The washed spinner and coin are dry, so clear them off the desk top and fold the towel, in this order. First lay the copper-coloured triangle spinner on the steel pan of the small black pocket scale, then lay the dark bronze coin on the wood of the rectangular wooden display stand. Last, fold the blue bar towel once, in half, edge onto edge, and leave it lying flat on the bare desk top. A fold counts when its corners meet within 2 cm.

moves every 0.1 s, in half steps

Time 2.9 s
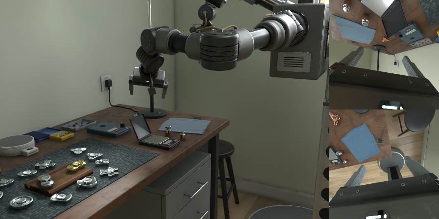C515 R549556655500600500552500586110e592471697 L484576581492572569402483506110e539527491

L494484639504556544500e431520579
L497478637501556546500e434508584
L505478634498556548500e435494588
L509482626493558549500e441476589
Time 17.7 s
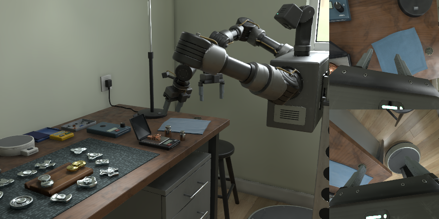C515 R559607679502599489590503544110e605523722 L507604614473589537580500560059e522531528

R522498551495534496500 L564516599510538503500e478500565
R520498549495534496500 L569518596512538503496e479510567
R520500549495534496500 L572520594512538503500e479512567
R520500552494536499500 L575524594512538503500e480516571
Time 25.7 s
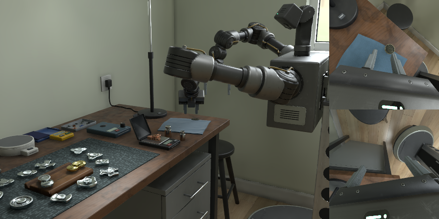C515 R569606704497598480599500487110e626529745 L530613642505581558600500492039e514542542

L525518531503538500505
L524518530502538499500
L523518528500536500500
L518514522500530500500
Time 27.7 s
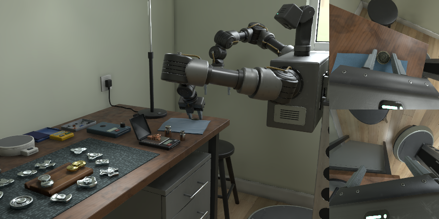C515 R569606704497598480599500487110e626529745 L537622650523581554592500461040e511548552

L500500500500500500496
hold
L502500499500500500496
hold
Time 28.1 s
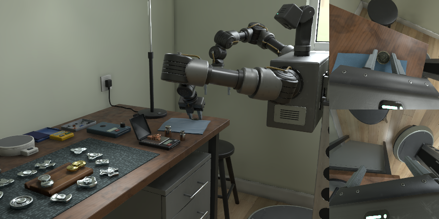C515 R569606704497598480599500487110e626529745 L537622650523581554592500461037e511548552

L500500500500500500496
hold
L500500500500500500505
hold
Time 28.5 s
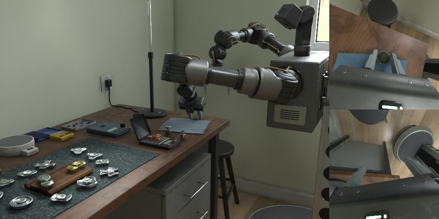C515 R569606704497598480599500487110e626529745 L537622650523581554592500461037e511548552

hold
L499480498
L493458490
L480440472498490501500
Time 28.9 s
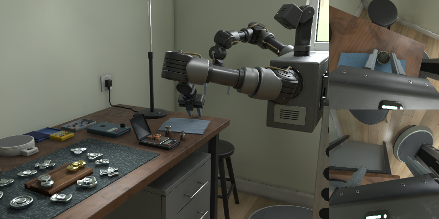C515 R569606704498598480599500487110e626529745 L536617648522581555592500462037e512546551

L464438450497478500500e519460437
L447450430497468500500e523468415
L438466417497462500500e526482405
L432476411497460500500e528496401
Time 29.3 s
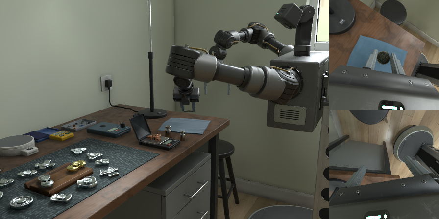C515 R569606704497598480599500487110e626529745 L525608635510582557598500483037e516541536

L432478408497460500500e533500408
L431478407496458501500
L433478406497458502500
L435480406496458501500
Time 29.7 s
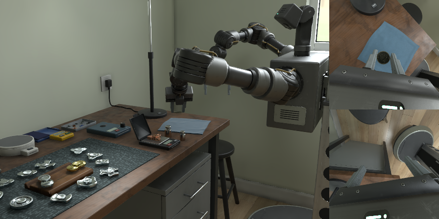C515 R569606704497598480599500487110e626529745 L512604617494582556599500510037e522541518

L438482409497460500500
L440484413497460500500
L443486413498458501500e535512443
L443486413498458501500e534510448
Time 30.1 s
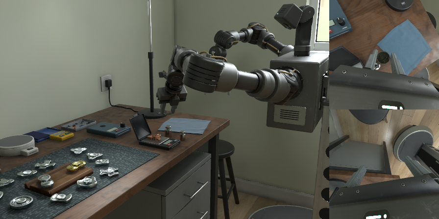C515 R569606704497598480599500487110e626529745 L501601599480583552593500537037e529545505

L443486410498458501500
L442488409497458500500
L444490407497458500500
L442490409497458500500
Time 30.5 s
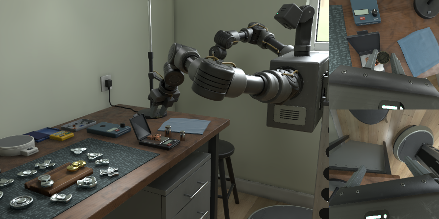C515 R569606704497598480599500487110e626529745 L490599582467584544579499561037e535548496

L442492409498458501500
L440494410498458501500
L439496408498458501500
L436498408498458501500
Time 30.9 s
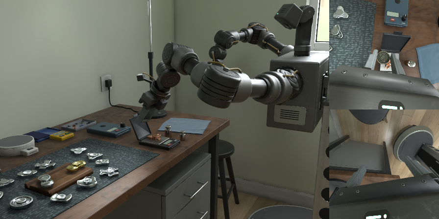C515 R569606704497598480599500487110e626529745 L479598564456584533560500580037e539552492

L436500408500458503500e514508485
L435502409500458503500
L435502409500458503500
L433504410500458503500
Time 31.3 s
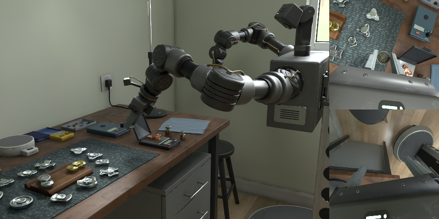C515 R569606704497598480599500487110e626529745 L467598546448583520536500593037e541554489

L433506410498458504500
L433506410498458504500
L435506409500458503500
L435506409500458503500
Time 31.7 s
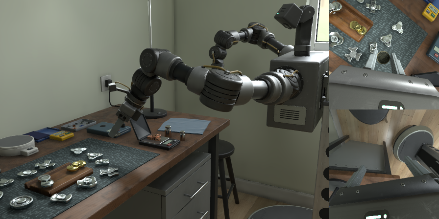C515 R569606704497598480599500487110e626529745 L454600529444583505509500600037e540555490

L435506409498458501500e484486519
L435506409497458502500e479482525
L433504410498458504500e473480531
L436506411498458504500e472478537
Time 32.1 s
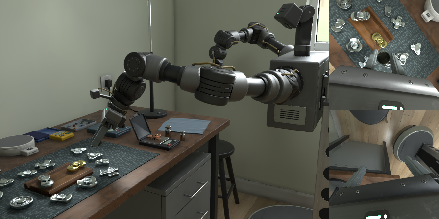C515 R569606704497598480599500487110e626529745 L442601511444582489481500598037e536552494

L436506411498460504500
L437508412498460504500
L438516417498460504500
L440530430498468504500
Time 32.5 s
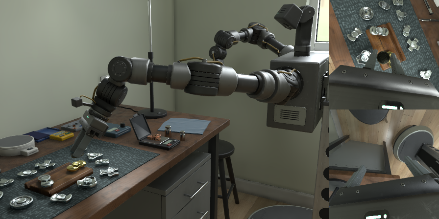C515 R569606704497598480599500487110e626529745 L431604495448582475456499590037e528549504

L442542443497480502500
L453544462
L467538477
L481522491
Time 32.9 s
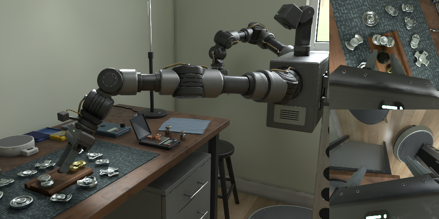C515 R569606704497598480599500487110e626529745 L423611488449581471451500587037e519554519

hold
hold
hold
hold
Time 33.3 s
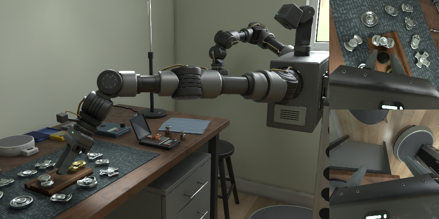C515 R569606704497598480599500487110e626529745 L422613487449581471451500587037e518555521

L498506501
L497514500
L497522500
L499524498
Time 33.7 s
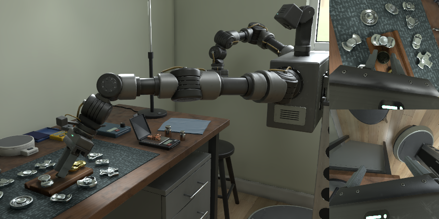C515 R569606704497598480599500487110e626529745 L422616487449581471451500587037e517557521

L500520500
L500514500500500500510
L501506502500500500508
L501502502
